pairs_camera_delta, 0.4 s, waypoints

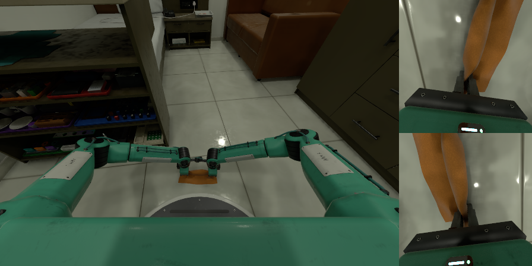R 74 255 849, 0 64 77, 0 -77 64, 11. L -86 251 852, 0 64 77, -1 77 -64, 8. Base. Head 0 50. Camera 830, 0 -64 -77

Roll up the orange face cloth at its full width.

R: position x=+0 y=-6 z=-7 rotation rx=-0.1 ry=-0.1 rz=+0.1 grip=-5 | L: position x=+0 y=-7 z=-8 rotation rx=+0.1 ry=+0.0 rz=+0.0 grip=-4 | base forward=+0 left=+0 turn_left=+0.0
